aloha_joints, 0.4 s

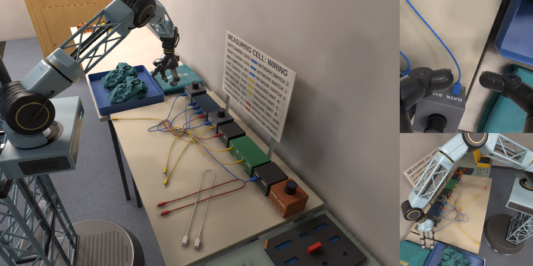R joints -29 59 33 76 -32 59 -47, 582 597 139, -6 -4 -100, -43 90 -1, 31, tips 0 -28 158, 30 123 158, 0 26 160, -30 125 157. Torso joints 606. Base. Camera 413 -843 909, 19 76 -62, 97 -23 1
[-0.515, 1.037, 0.582, 1.318, -0.560, 1.025, -0.828, 0.20, 0.000, -0.028, 0.158, 0.030, 0.123, 0.158, 0.000, 0.026, 0.160, -0.030, 0.125, 0.157, 0.606, 0.000, 0.000, 0.000]

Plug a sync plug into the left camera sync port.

[-0.470, 0.963, 0.684, 1.557, -0.709, 0.950, -1.223, 0.21, 0.000, -0.028, 0.158, 0.030, 0.124, 0.157, 0.000, 0.027, 0.160, -0.030, 0.125, 0.156, 0.606, 0.000, 0.000, 0.000]
